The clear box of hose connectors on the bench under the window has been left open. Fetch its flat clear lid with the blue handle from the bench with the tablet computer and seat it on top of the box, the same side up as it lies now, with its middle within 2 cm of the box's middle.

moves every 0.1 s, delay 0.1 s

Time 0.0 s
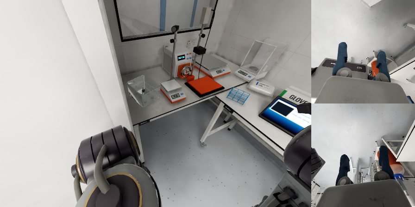C545 R606582283500600500575500566072e550531259 L486586266500600500575500566072e480535202 E459545

hold
B498499500
B494498501
B487496502
B481494502
B474492503
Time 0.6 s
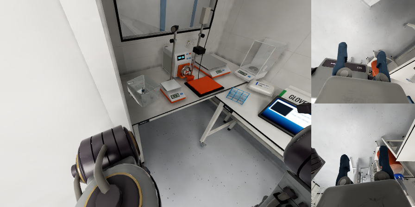C545 R606582283500600500575500566072e551531258 L486586266500600500575500566072e481535201 E459545

B468490504
B462488505
B457486505
B452485506
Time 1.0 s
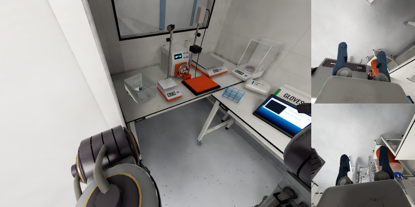C545 R606582283500600500575500566072e552531258 L486586266500600500575500566072e482535200 E459545

B447484507
B443482507
B439481507
B436479508
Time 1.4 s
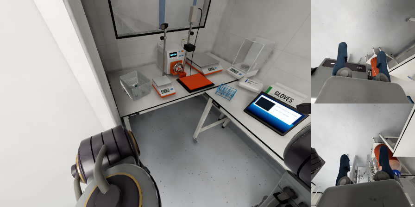C545 R606582283500600500575500566072e553531257 L486586266500600500575500566072e482535200 E459545

B434479509
B432478509
B430478508
B429477508
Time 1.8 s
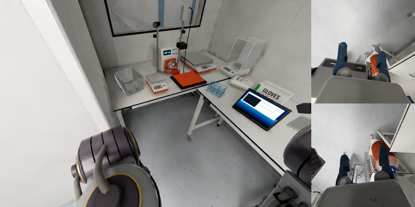C545 R606582283500600500575500566072e553531257 L486586266500600500575500566072e483535200 E459545

B429477509
B429477509
B430478509
B431478509
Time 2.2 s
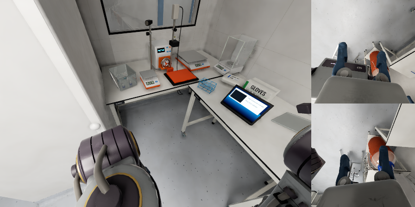C545 R606582283500600500575500566072e553531257 L486586266500600500575500566072e483535200 E459545

B433479508
B436480508
B440481508
B444482507
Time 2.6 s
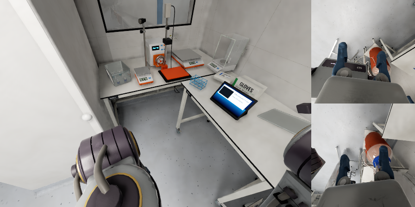C545 R606582283500600500575500566072e553531258 L486586266500600500575500566072e482535200 E459545

B448483506
B452485506
B457486506
B463488505
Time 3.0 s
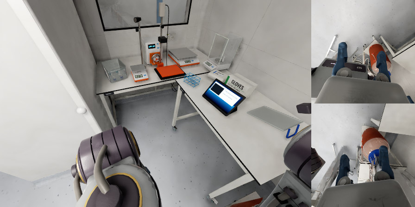C545 R606582283500600500575500566072e552531258 L486586266500600500575500566072e481535201 E459545

B468490504
B474492503
B481494502
B488496501
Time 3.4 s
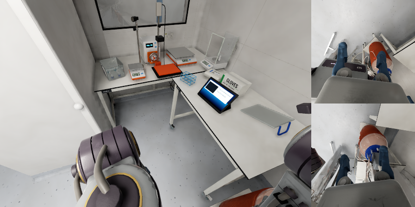C545 R606582283500600500575500566072e551530259 L486586266500600500575500566072e480535202 E459545

B494498501
hold
hold
hold
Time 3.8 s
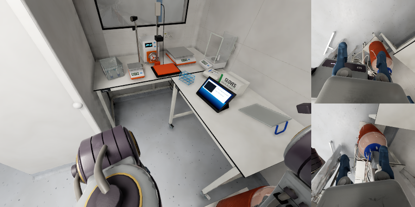C545 R606582283500600500575500566072e550531259 L486586266500600500575500566072e479535202 E459545

hold
B501500499
B508498494
B519494486
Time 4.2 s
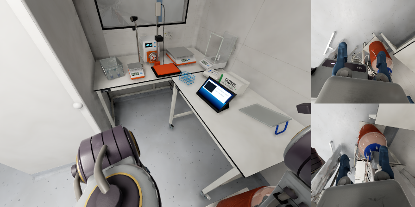C545 R606582283500600500575500566072e550531260 L486586266500600500575500566072e479535203 E459545

B532490476
B543487468
B552484461
B558482456
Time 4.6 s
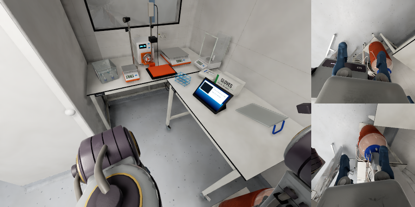C545 R606582283500600501575500566072e550530262 L486586266500600500575500566072e478535206 E459545

B561480453
B562480453
B560481454
B556482457
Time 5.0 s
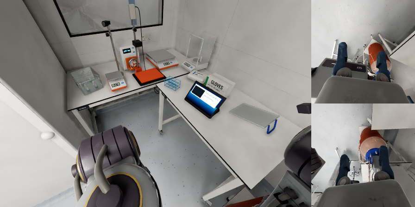C545 R606582283500600501575500566072e550531262 L486586266500600500575500566072e478535206 E459545

B549484462
B540487469
B530491477
B518495486
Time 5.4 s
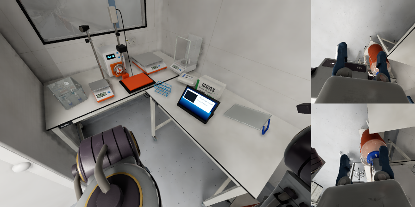C545 R606582283500600501575500566072e550531260 L486586266500600500575500566072e479536203 E459545

hold
hold
hold
hold
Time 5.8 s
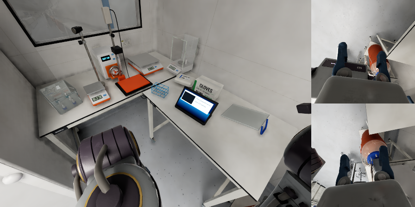C545 R606582283500600500575500566072e550531259 L486586266500600500575500566072e480535202 E459545

hold
hold
R500502500 L500502500
R500505500e500505500 L500505500e500505500
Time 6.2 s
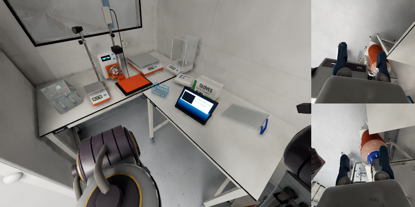C545 R606582283500600500575500566072e550531259 L486586266500600500575500566072e479535202 E459545

R500511500e500511500 L500511500e500511500
R500517500e501518499 L500517500e501518500
R500523500e500523499 L500522500e501523500
R500528500e499527502 L500528500e499526500
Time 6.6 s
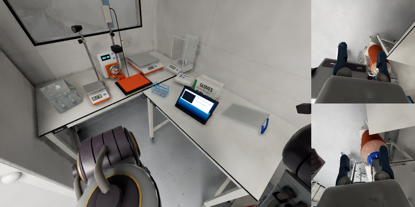C545 R606583283500600500575500566072e550532259 L486587266500600500575500566072e479536202 E459545

R500533500e498529505 L500533500e497528501
R500532500e498529504 L500532500e497528501
R500530500e499528502 L500530500e499528500
R500529500e499528501 L500529500e499528500
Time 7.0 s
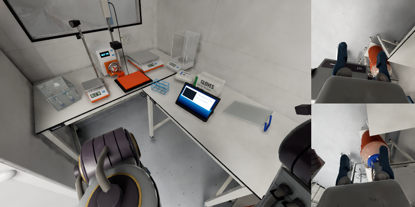C545 R606584283500600500575500566072e550532261 L486588266500600500575500566072e479537202 E459545

R500527500e500528500 L500528500e500528500
R500528500e500528500 L500528500e500528500
R500528500e500528500 L500528500e500528500
R500528500e500528500 L500527500e500528500
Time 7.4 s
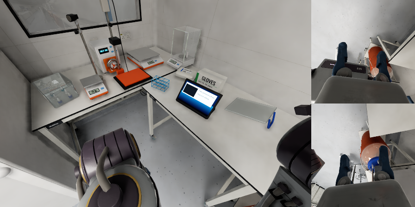C545 R606584283500600500575500566072e550532261 L486588266500600500575500566072e479537202 E459545

R500528500e500528500 L500528500e500528500
R500527500e500528499 L500527500e500528500
R500528500e500528500 L500528500e500528500
R500527500e500528499 L500527500e500528499
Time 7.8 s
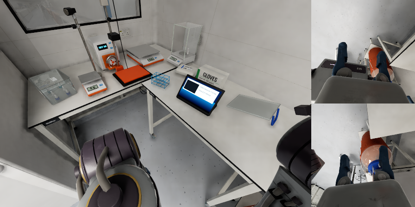C545 R606584283500600500575500566072e550532261 L486588266500600500575500566072e479537202 E459545

R500527500e500528500 L500528500e500528499
R500527500e500528500 L500528500e500528500
R500528500e500528500 L500528500e500528500
R500529500e500528501 L500528500e500528500
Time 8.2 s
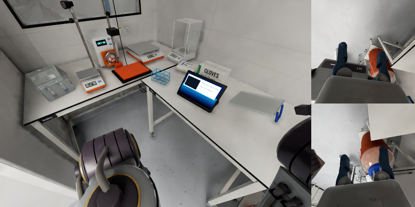C545 R606584283500600500575500566072e550531261 L486588266500600500575500566072e479536202 E459545

R500528500e500528499 L500527500e500528500
R500527500e500528499 L500527500e500528500
R500527500e500528499 L500527500e500528500
R500527500e500528500 L500528500e500528500
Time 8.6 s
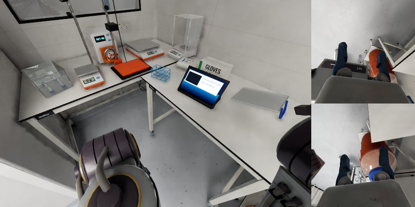C545 R606584283500600500575500566072e550532261 L486588266500600500575500566072e479537202 E459545

R500527500e500528499 L500527500e500528500
R500525500e501527497 L500525500e502528499
R500520500e502524494 L500520500e503526499
R500514500e502518495 L500514500e503519499
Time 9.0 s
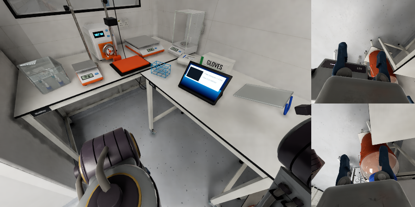C545 R606584283500600500575500566072e550532260 L486587266500600500575500566072e479537202 E459545

hold
hold
L500502500
hold
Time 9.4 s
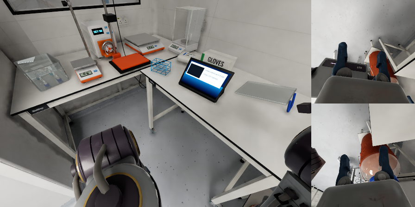C545 R606582283500600500575500566072e550530259 L486586266500600500575500566072e480535202 E459545

hold
hold
E498499
E481492
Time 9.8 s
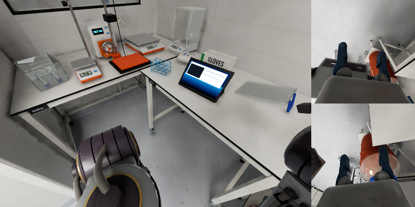C545 R606582283500600500575500566072e550531259 L486586266500600500575500566072e480535202 E459545

L500500500 E452480
E419466
E396456
E391453
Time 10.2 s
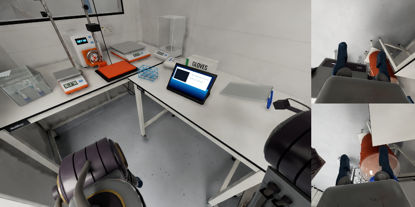C540 R592584303500600500560500580072e543532268 L479588261500600500560500580072e486537197 E447540

E406459
E438473
hold
hold
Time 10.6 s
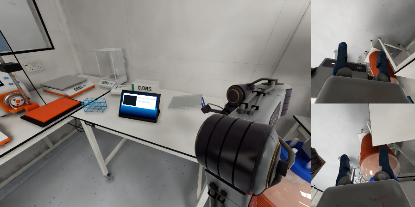C531 R559588330500600500527500596072e526536279 L469592250500600500527500596072e499541192 E425531

hold
hold
hold
hold
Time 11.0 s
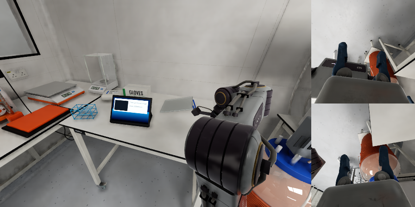C530 R556588331500600500524500597072e525536280 L468592249500600500524500597072e499541192 E424530

R502503510504498499500
R504506521509496499495
R506510535515493498500
R507512544519491498492
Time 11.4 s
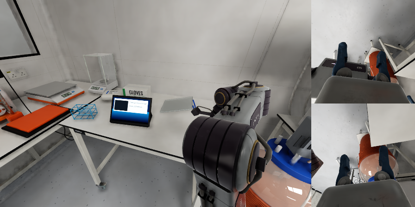C530 R557589335500600505522495597072e523537283 L468592249500600500524500597072e499541192 E424530

R508513549522490498500
R509513552523489498495
R509513552524489497500
R509513553524489497497
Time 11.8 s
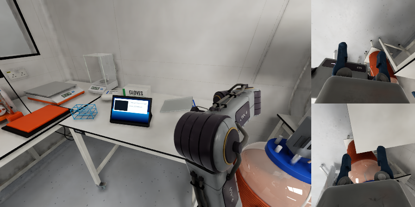C530 R559593351500596527511473596062e522539290 L468592249500600500524500597072e499541192 E424530

R508513552524489497500
R508513552524490497497
R508512552525490497500
R508512552525490497497
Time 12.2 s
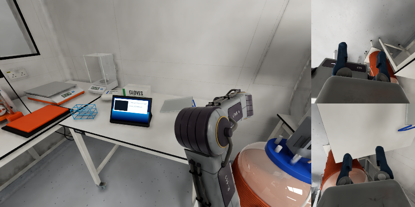C530 R562598368498586550498450586056e525541298 L468592249500600500524500597072e499541192 E424530

R508512552525489497500
R508512552524489498497e521512532
R508512551524489498500e520518538
R507512551524489498497e517525542
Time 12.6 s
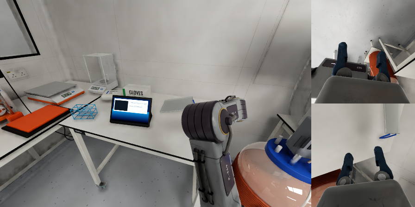C530 R564601382494573568488432572050e530543305 L468592249500600500524500597072e499541192 E424530

R507512551524489497500e517531544
R507512551524490497497e518536544
R508511550524490498500e520540542
R508511549524490498497e522544539
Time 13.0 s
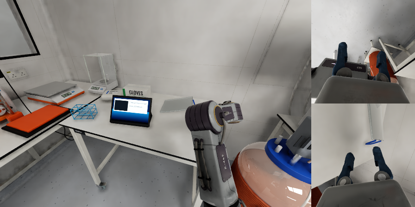C530 R567605399486554583479417551044e536551319 L468592249500600500524500597072e499541192 E424530

R507511546523490498500e522546535
R506510541521491498500e523543528
R505508533517493499500e520535520
R503506524513494499500e516527514
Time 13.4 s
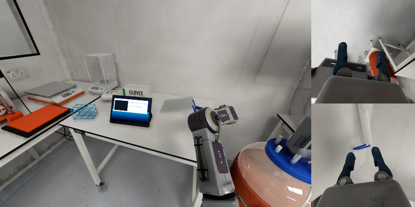C530 R569609416476531592471407524041e544568332 L468592249500600500524500597072e499541192 E424530

R502504514
hold
hold
hold
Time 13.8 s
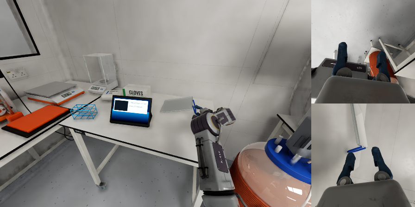C530 R570610421473523593470406515041e547573334 L468592249500600500524500597072e499541192 E424530

hold
R497506510
R494513520
R491518528501500501500e505521508
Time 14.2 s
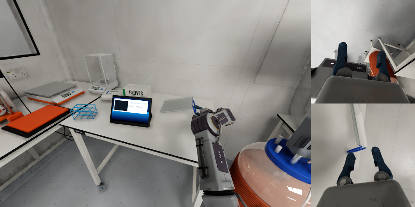C530 R569611422473523593470406515041e548574335 L468592249500600500524500597072e499541192 E424530

R491519531
R491516530
R491512529
R492508528
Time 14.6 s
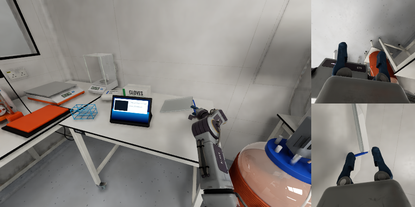C530 R566617432472522593471405514041e550582337 L468592249500600500524500597072e499541192 E424530

R492506527
R493505525
R494504522
R496502515
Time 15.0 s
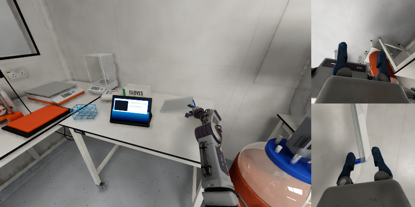C530 R564619441472522593471405514041e555590338 L468592249500600500524500597072e499541192 E424530

R498501508
hold
R500500501500500500460
hold
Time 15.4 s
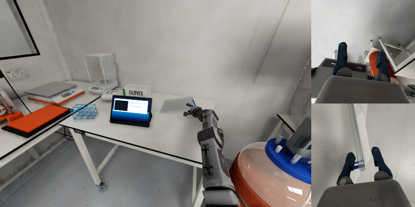C530 R563619444472522594471405514041e557593338 L468592249500600500524500597072e499541192 E424530

hold
hold
hold
hold
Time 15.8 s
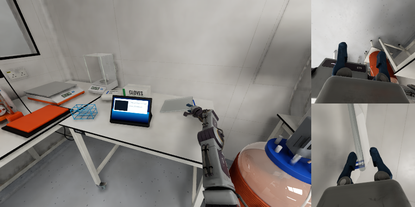C530 R563619444472522594471405514024e557593338 L468592249500600500524500597072e499541192 E424530

hold
hold
hold
hold
